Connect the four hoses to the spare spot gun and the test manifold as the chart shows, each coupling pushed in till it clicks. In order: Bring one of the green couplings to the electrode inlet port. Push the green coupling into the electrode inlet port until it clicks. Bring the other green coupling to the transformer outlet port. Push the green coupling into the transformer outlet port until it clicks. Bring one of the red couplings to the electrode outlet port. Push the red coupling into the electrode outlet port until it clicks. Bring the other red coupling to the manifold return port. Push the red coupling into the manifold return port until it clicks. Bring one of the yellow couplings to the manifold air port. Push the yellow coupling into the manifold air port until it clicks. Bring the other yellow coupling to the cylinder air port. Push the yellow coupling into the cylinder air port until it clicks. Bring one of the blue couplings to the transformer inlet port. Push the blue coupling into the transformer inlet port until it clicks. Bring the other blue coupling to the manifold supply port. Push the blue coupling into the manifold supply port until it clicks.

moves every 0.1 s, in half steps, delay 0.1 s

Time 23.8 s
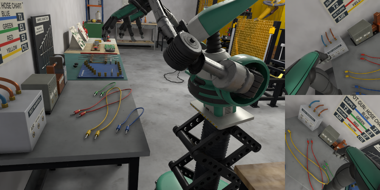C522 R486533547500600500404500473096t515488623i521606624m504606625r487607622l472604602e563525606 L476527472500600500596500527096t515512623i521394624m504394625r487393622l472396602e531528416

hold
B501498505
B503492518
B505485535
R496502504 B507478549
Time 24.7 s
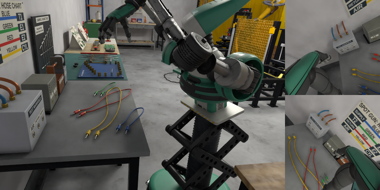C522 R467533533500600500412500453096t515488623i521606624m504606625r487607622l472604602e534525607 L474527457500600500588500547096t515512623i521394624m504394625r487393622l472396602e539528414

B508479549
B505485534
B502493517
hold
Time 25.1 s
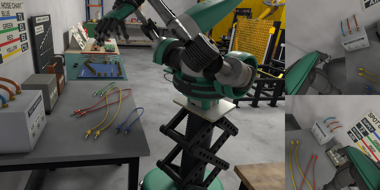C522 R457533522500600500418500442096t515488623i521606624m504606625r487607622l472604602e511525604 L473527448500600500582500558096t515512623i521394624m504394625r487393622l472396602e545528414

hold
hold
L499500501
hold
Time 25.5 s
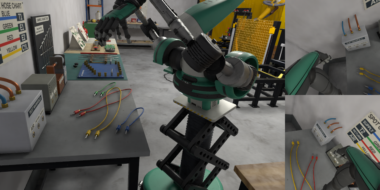C522 R458533522500600500419500442096t515488623i521606624m504606625r487607622l472604602e510525604 L474527448500600500581500558096t515512623i521394624m504394625r487393622l472396602e545528414

hold
hold
hold
hold
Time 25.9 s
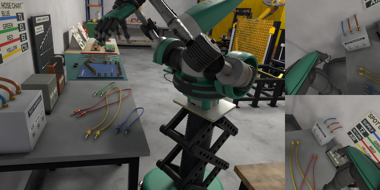C522 R458533522500600500419500442096t515488623i521606624m504606625r487607622l472604602e510525604 L474527448500600500581500558096t515512623i521394624m504394625r487393622l472396602e545528414

Ri501500500m501500500r500484501l500495502
Ri502500500r500456492l502471507
Ri502500500m502500500r502439465l506443491
Rr503455448l507443463
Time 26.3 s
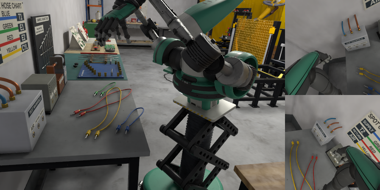C522 R458533522500600500419500442096t515488623i523605624m505606625r487572618l473583609e510525604 L474527448500600500581500558096t515512623i521394624m504394625r487393622l472396602e545528414

Rl504470455
Rl500494469
Rl500500491
R499500501t500501501i500499501m500498500r500500496l501500496 L501500499
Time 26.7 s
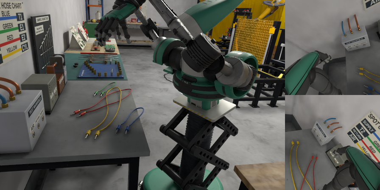C522 R458533522500600500419500442096t515488623i523606624m506606625r490540570l478539562e510525604 L474527448500600500581500558096t515512623i521394624m504394625r487393622l472396602e545528414

R489506515497506500500 L513502491
R477514534494512500500i500496501 L530504479e526494469
R464524556492518499500t500505501i501498500e506552524 L549506468e548490449
R455534572490522501500t500511502i500499500m500497500r500501499l500500499e529546530 L562508458e563488439
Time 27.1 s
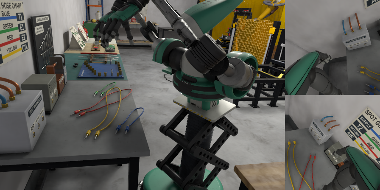C522 R454536527500600497415499447096t515489623i523600626m506604625r490540567l479539560e510529605 L478528445500600500581500558096t515512623i521394624m504394625r487393622l472396602e548527411

R453538576489526502500t500506501m500496500 L572506455e575484439
R459542574487528501500t500504500i500500499m500495500 L575506455e580488443
R460546570487528501500t500502499i501497498m500495500 L572506452e584488450
R461550567489528502500t500504500i501497498m500495500 L570506449e590486457
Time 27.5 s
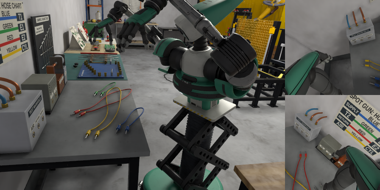C522 R444544542499599487407494465085t515498624i523595627m506600625r490541566l479539559e519536611 L494530435499600500581501558096t515512623i521394624m504394625r487393622l472396602e563525398

R462556560490526501500t500505500i501497498m500495500 L571506450e593490463
R464556556489526499500t500505500i500500499m500495500 L571504453e594492470
R469554549487528501500t500505500i500495500m500495500 L571506453e599496476
R475556544489528502500t500505500m500494500 L572508452e595508480
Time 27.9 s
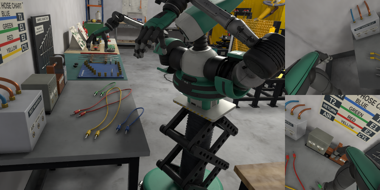C522 R436556555496598478402492484074t515504624i524592625m506593625r490541566l479539559e529537613 L509531425500600500582500558096t515512623i521394624m504394625r487393622l472396602e584523389

R480556534489528502500t500505500i500495500m500495500 L574508451
R483556529487528501500t500505500i500495500m500494500 L571506450
R488558519487526501500t500505500i500495500m500495500 L570506452
R492560512490524501500t500504500i500495500m500495500 L568504453
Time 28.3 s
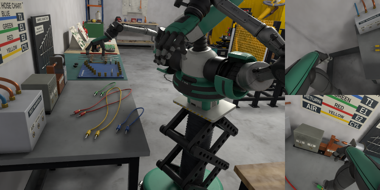C522 R431568561490595470401491506061t515510624i524585625m506586625r490541566l479539559e535538614 L525533414499600500582500558096t515512623i521394624m504394625r487393622l472396602e603528385

R495564507493516501500t500504500i500495500m500495500 L568504453e572532497
R497568503t500504500i500495500m500495500 L570508452
R499572501t500504500i500495500m500495500 L571510453
R500576503t500504500i500495500m500495500e492508499 L572512452
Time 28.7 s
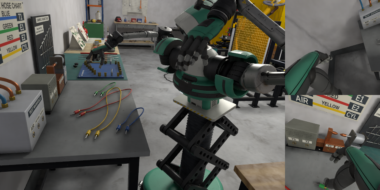C522 R430583563486593467402491516049t515515624i524578625m506580625r490541566l479539559e537536614 L540535404499600500582500558096t515512623i521394624m504394625r487393622l472396602e619535384

R500578503t500504500i500495500m500495500 L572506452
R501580501t500504500i500495500m500495500 L570506452
R503576500t500504500m500495500 L565506456
R501568499t500504500i500497500 L560508463
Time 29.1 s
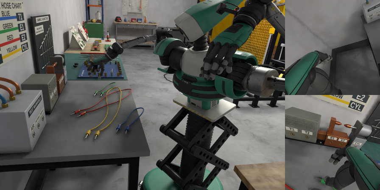C522 R430600563487594467402491515038t515519624i524572625m506573625r490541566l479539559e535537614 L555537393500600500581500558096t515512623i521394624m504394625r487393622l472396602e634545388

R500556500t500501500i500499500m500499500 L549508470
R500542500t500509499i499494499m500496499r500500498l500501499 L533504476
R501524499t499500500i500499500m500499500r500499500l500500501 L518500487
R500508500t500503500i500499500m500498500r500500501l500500501
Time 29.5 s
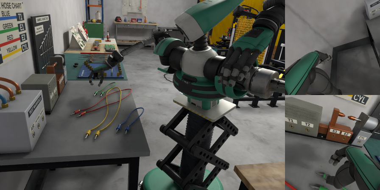C522 R430611563487594467402491515028t515525624i523568625m506569625r490541565l479539559e531539614 L565538388500600500582500558096t515512623i521394624m504394625r487393622l472396602e642551392

Rt500498500i501503500m501501500
Rt500499500i500502500
R500500500m500501500
R500508500501500499500
